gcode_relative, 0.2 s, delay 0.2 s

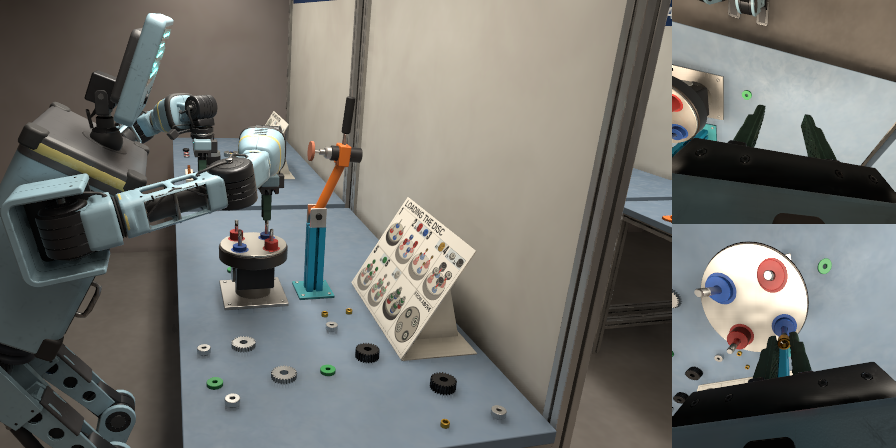R 504 118 218, 0 0 -100, 0 100 0, 17. L 349 357 262, 0 0 -100, 0 100 0, 52. Base. Camera 247 -1392 719, 27 91 -32, 96 -27 6

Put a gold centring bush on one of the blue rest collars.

T1 G91 G1 X0.1 Y0.2 Z-2.7 A0.0 B0.0 C0.0 S0.3
